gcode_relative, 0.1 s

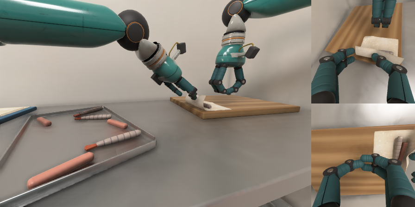R 490 -370 904, 0 0 -100, 10 99 0, 0, tips 0 -6 129, 12 3 130, -12 3 130. L 525 -243 910, 28 -75 -60, -96 -17 -22, 39, tips 0 29 145, 12 -27 146, -12 -28 146. Base. Head -18 12. Camera 184 -29 958, 93 -30 -21, -31 -95 0

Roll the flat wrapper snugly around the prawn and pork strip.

T1 G91 G1 X0.0 Y0.0 Z0.0 A0.0 B0.0 C0.0 S0.1
T2 G91 G1 X-0.1 Y-1.9 Z-0.3 A0.0 B0.0 C0.0 S39.6
